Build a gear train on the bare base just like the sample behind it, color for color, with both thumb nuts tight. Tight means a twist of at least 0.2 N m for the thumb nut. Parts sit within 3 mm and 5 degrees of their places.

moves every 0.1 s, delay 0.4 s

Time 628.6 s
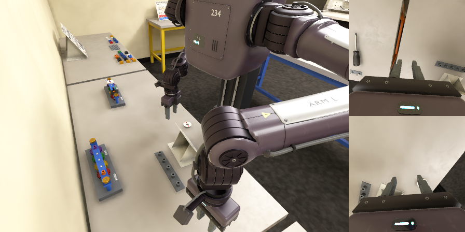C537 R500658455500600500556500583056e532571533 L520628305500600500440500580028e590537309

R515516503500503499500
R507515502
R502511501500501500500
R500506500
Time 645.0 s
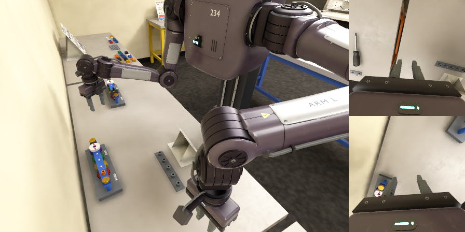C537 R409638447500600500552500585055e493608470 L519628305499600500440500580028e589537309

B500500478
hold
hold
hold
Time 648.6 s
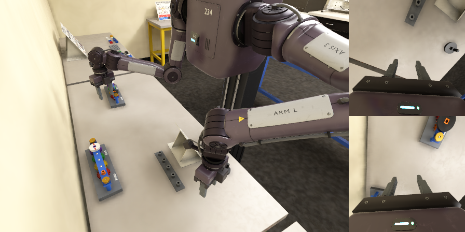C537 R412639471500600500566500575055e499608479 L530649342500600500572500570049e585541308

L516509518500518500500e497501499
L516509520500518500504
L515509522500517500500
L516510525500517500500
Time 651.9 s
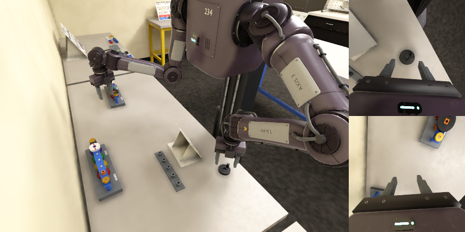C537 R412639471500600500566500575055e499608479 L555668382501600500597499477064e575562311

L501508501
L502511501
L502513501
L502512501
L502511501500500501496
L501509501
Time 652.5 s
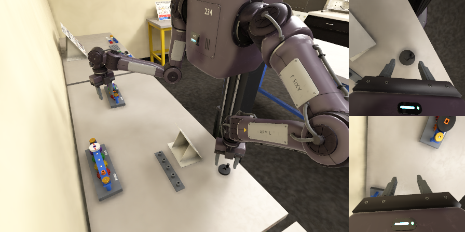C537 R412639471500600500566500575055e499608479 L555670382500600500597500477064e574564312

L500506501500500500494
L500503500500500500504
L501502500500500500514
hold
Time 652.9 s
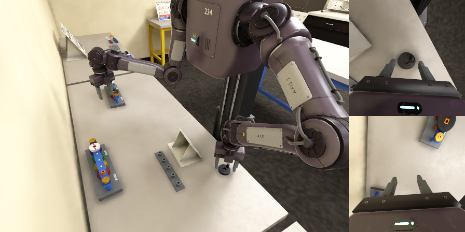C537 R412639471500600500566500575055e499608479 L556676382500600500597500477064e572567313

hold
L501500500500500500460
L501500500500500500460
L500499500500500500460
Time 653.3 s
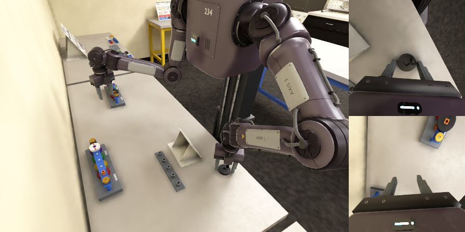C537 R412639471500600500566500575055e499608479 L556677382500600500597500477058e571567313

L500499501500500500460
hold
L501500501500500500460
L501500500500500500460
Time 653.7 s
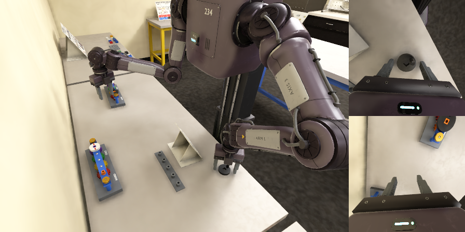C537 R412639471500600500566500575055e499608479 L556677382500600500597500477072e571567313

L501500500500500500490
L501500500500500500490
L501500501500500500490
hold
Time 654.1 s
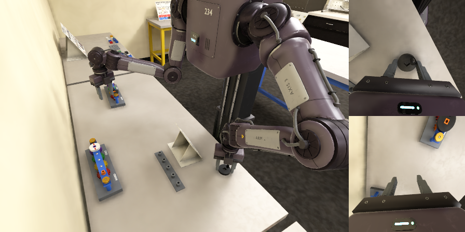C537 R412639471500600500566500575055e499608479 L556677382500600500597500477051e571567313

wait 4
L501495500
L501489500
L500484499
L498481498499499500500
L491482491499496500500
L482484484500494500500
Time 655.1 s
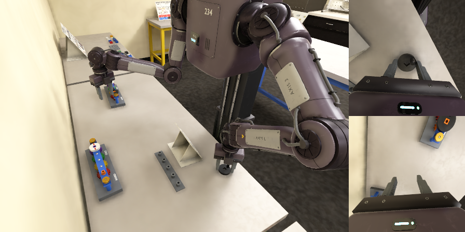C537 R412639471500600500566500575055e499608479 L556676382500600500597500477051e573566312

L475486478500492500500
L470487474500490500500
L468488472500489500500e491490495
L468489473500489500500e488491495
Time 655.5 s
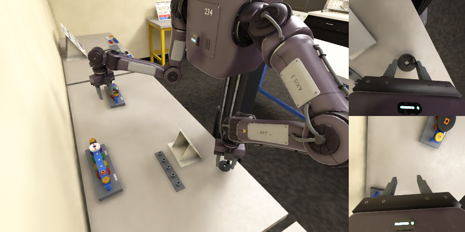C537 R412638471500600500566500575055e499608479 L552668379500600500598500481051e576560311

L466489477499488500500e485496497
L464489482499486500500
L462490488500484500500
L461492493500483500500
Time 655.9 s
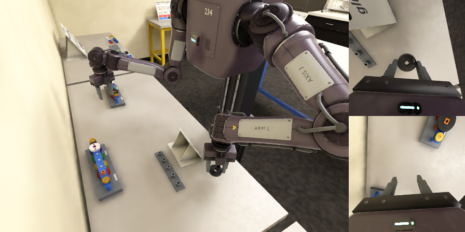C537 R412639471501600500566500575055e499608479 L538662367500600500600500496051e574556309

L462494498500483500500
L463495501500484500500
L464496503500483500500
L464496504500483500500
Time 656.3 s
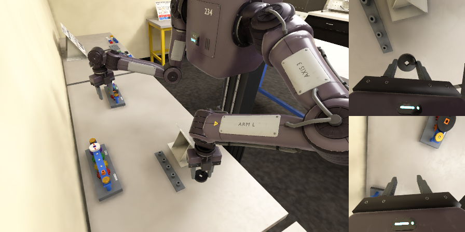C537 R412638471500600500566500575055e499608479 L522658360500600500598500519051e564557308

L465496504499483500500
L465496505499483500500e469504509
L464497504500483501500e470502510
L464497504500483501500e469499510
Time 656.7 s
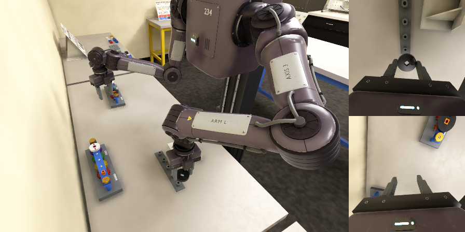C537 R412639471500600500566500575055e499608479 L505656360500600500590500544051e551561311

L465496504500483500500e468496511
L464495503500484500500e467492512
L463495503500484501500e468491513
L463496504500483501500e470496516
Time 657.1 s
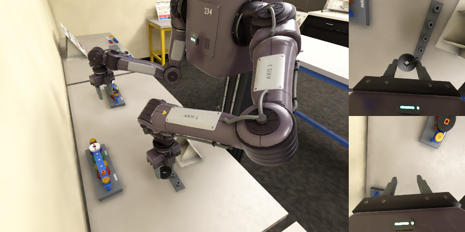C537 R412639471500600500566500575055e499608479 L488655362500600500575500566051e538562315

L461497504500484500500e470499520
L459498503500486500500e467493523
L457500503500489501500e467493526
L457502502500492501500e469498530
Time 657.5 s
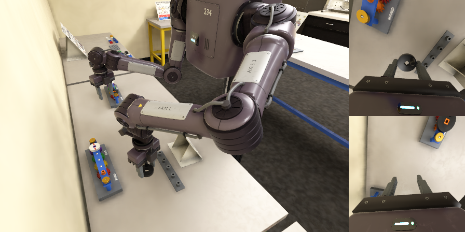C537 R412639471501600500566500575055e499608479 L471653364500600500556500583051e524559321

L462503502499494501500
L467502502499496501500
L474502501500497501500
L480501501500497501500
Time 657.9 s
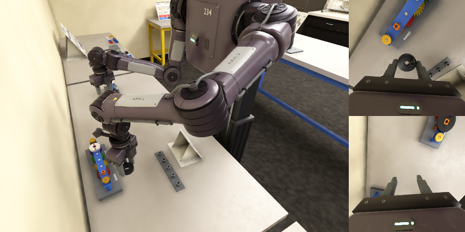C537 R412639471500600500566500575055e499608479 L452653365500600500538500592051e510557333

L485501500500497500500
L490501500
L495500500
hold
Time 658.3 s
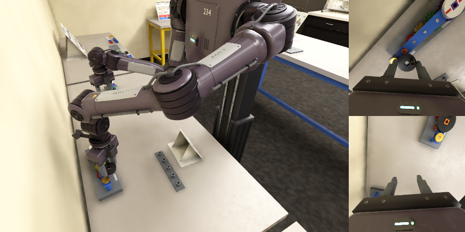C537 R412639472500600500566500575055e499608479 L438655366500600500532500595051e502558345

hold
hold
hold
hold
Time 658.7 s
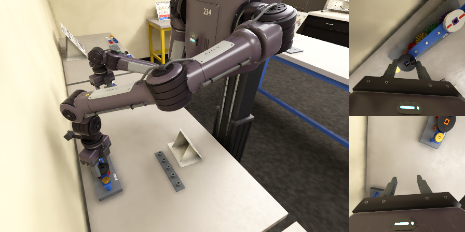C537 R412639472501600499566500575055e499608479 L433655366500600500530500595051e499558350

hold
hold
hold
hold
hold
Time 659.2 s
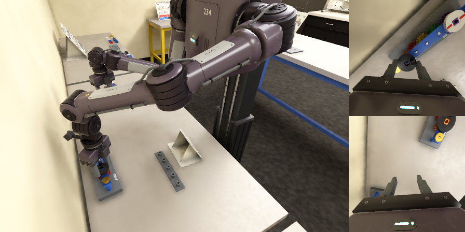C537 R412639471501600499566500575055e499608479 L433655366500600500530500595051e499558350

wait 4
L503498499
hold
hold
hold
L502500499
L503501499
L503502499
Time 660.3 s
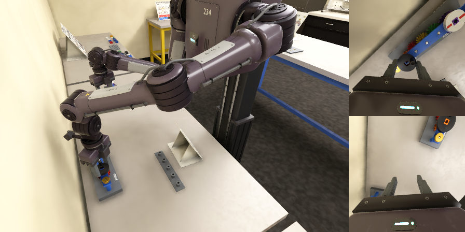C537 R412639471501600499566500575055e499608479 L433655366500600500530500595051e500557349

L502502499
L502502499
L502501500
L502500500
L502500500
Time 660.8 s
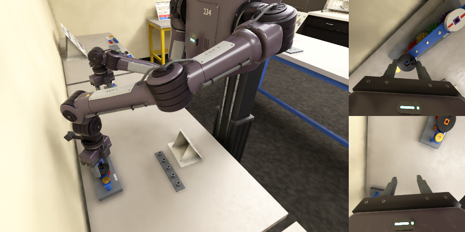C537 R412639471501600499566500575055e499608479 L434656366500600500530500595051e500558349

L502501500
L502501500
hold
L502501500
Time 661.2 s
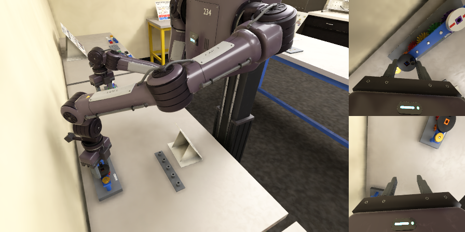C537 R412639471501600499566500575055e499608479 L434657366500600500530500595051e500558350

L502502500
L502499500
hold
hold
L502499499
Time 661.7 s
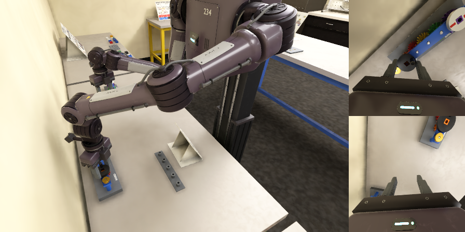C537 R412639471500600499566500575055e499608479 L434657366500600500530500595051e500559350

hold
hold
hold
hold
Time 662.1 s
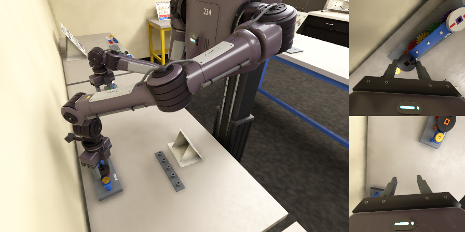C537 R412639471501600499566500575055e499608479 L434657366500600500530500595051e500559350

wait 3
L502500500
hold
L502501500
hold
L502502500
hold
L502499499
hold
hold
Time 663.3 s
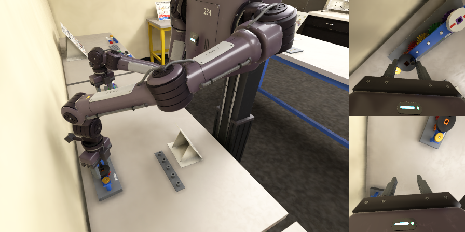C537 R412639471501600499566500575055e499608479 L433657366500600500530500595051e499559350

hold
hold
hold
L503499501
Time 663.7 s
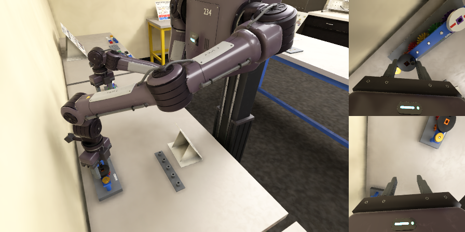C537 R412639471501600500566500575055e499608479 L433657366500600500530500595051e500559350

hold
L503499501
hold
L502499500
hold
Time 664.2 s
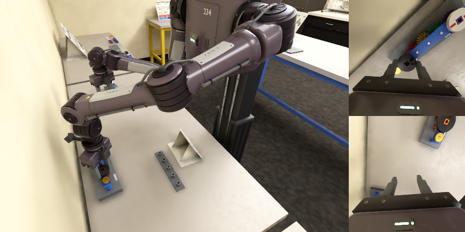C537 R412639471501600499566500575055e499608479 L434657366500600500530500595051e500559350

hold
L502500500
L502501500
L502503500
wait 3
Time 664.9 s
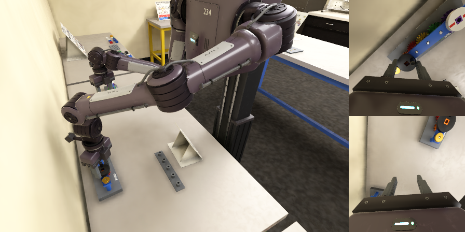C537 R412639471501600499566500575055e499608479 L434657366500600500530500595051e500559350

hold
hold
L503502501
L504502500
L503502499
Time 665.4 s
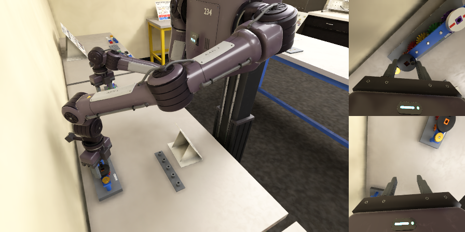C537 R412639471500600499566500575055e499608479 L434657366500600500530500595051e500559350

L502502498
L502503499
L501503500
hold
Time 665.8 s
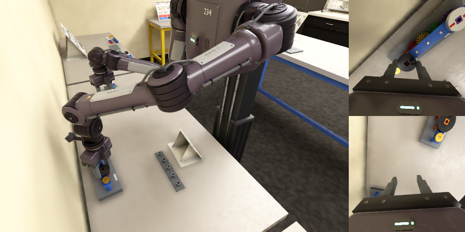C537 R412639471501600499566500575055e499608479 L434657366500600500530500595051e500559350

L502502500
L502502501
L503502502
hold
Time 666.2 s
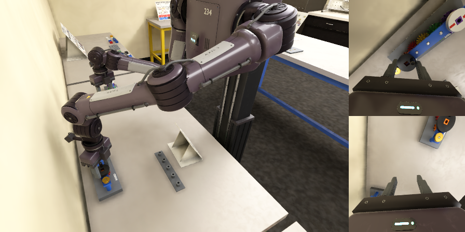C537 R412639472500600499566500575055e499608479 L433657366500600500530500595051e499559351

L504503501
hold
L505502501
hold
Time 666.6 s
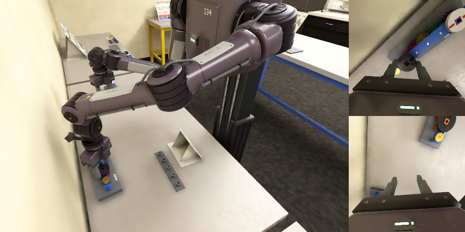C537 R412639471500600499566500575055e499608479 L433657367500600499530501595051e499559351

L504503499
L504503498
L504503497
L504503496
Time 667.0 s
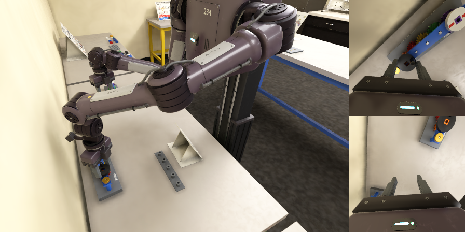C537 R412639471501600499566500575055e499608479 L434657367500600500530500595051e500559350

L504503496
L503503495
L502503496
L501503497
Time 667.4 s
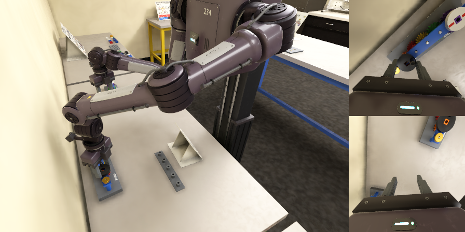C537 R412639472500600499566500575055e499608479 L434657366500600500530500595051e500559349

L501503497
hold
L500502497
L500502499
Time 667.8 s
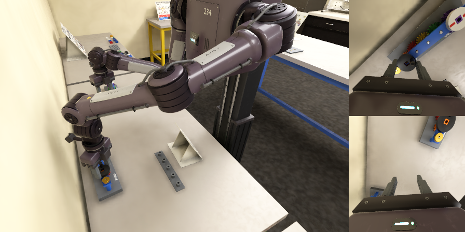C537 R412639472500600499566500575055e499608479 L434657366500600500530500595051e500559350

hold
L502500499
L503500499
L503501499
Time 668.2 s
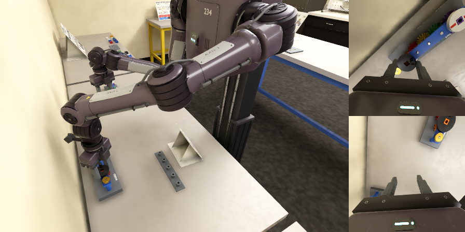C537 R412639471501600499566500575055e499608479 L433658366500600500530500595051e499559351

L503503499
L502503499
L502502499
L502502499
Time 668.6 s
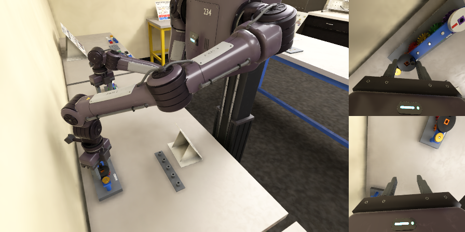C537 R412639471501600499566500575055e499608479 L433659366500600500530500595051e500559351

L502503500
L502503500501500500500
L502504499
hold
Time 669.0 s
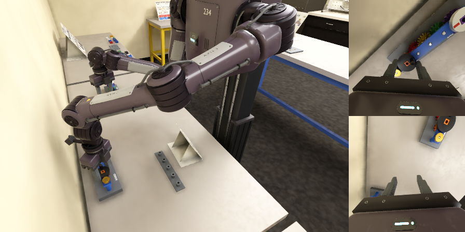C537 R412639472501600499566500575055e499608479 L433660366500600500530500595051e499560352

L503503500
hold
L503502500501500499500
L502499500500500500500
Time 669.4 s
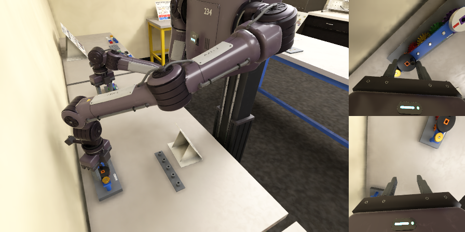C537 R412639472500600499566500575055e499608479 L433660366501600501530499595051e499560353

L502499500
hold
hold
hold
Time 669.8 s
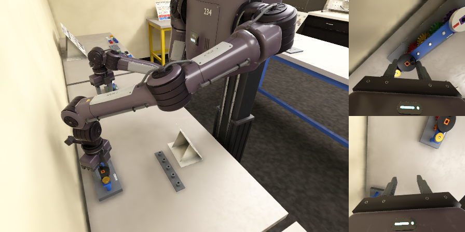C537 R412639471500600499566500575055e499608479 L433660366501600501530498595051e499560353

L502499500500500500514
L502499500500500500511
hold
hold
hold
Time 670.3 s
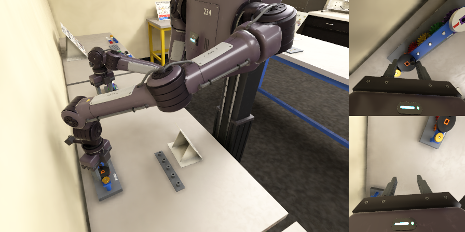C537 R412639471501600499566500575055e499608479 L433660366501600501530499595051e499560352

hold
hold
hold
L502495500
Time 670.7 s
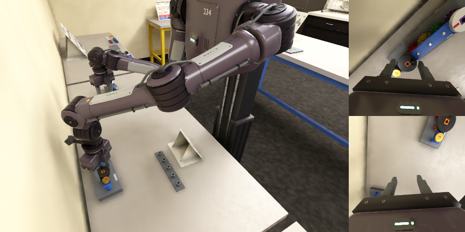C537 R412639471501600499566500575055e499608479 L433660366501600501530499595062e499560352

L502490500
L502484499
L503479499
L505474500500499501500
L509473501500498500500
L520476502500494500500e510490477
